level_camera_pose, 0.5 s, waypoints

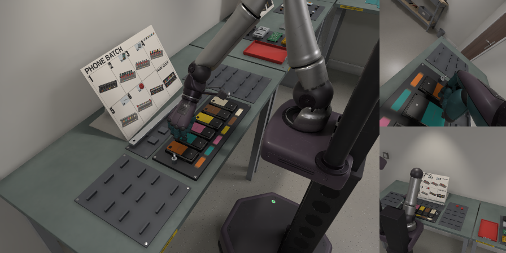R -14 690 707, -1 100 0, -52 0 -85, 0, tips 21 44 80, 17 49 125, 6 44 75, -10 40 66, -22 39 60. Camera 737, 0 67 75, 100 0 0
R497673427499600500448500415000t500500500i500500500m500500500r500500500l500500500

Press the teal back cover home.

R502674435499600500447499415000t501500500i500498499r500500501
